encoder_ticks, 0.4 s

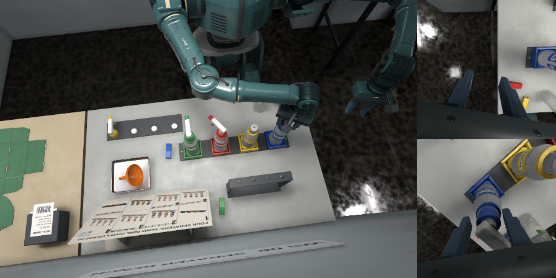R joints 82 -14 -86 63 -99 92 105, 428 152 190, -1 -1 -100, -47 -89 1, 49. L joints 105 76 -103 109 -89 83 18, 434 374 254, 14 -4 -99, -26 -97 0, 40. Torso joints 441. Base. Camera 749 -167 1021, -34 3 -94, 13 99 -1
2976,1889,1068,2768,917,3095,3238,49,3241,2913,880,3285,1041,2990,2248,40,441,0,0,2048

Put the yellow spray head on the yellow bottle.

3021,1894,1101,2781,947,3135,3239,49,3241,2913,880,3285,1041,2990,2248,40,441,0,0,2048
